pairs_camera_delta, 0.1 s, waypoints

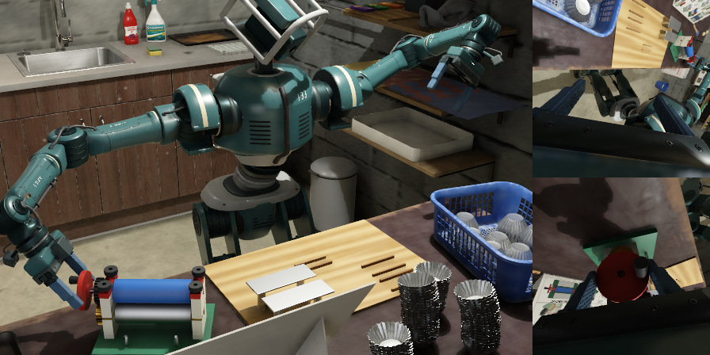R -374 227 1282, 58 75 32, 2 -41 91, 78. L 478 -217 1688, -51 86 1, -72 -42 -55, 110. Base. Camera 851, 0 -91 -42

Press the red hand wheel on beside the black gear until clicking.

R: position x=+0 y=+0 z=+0 rotation rx=-0.1 ry=-0.3 rz=-0.8 grip=-10 | L: position x=+0 y=+0 z=+0 rotation rx=+0.1 ry=+0.5 rz=+0.1 | base forward=+0 left=+0 turn_left=+0.0
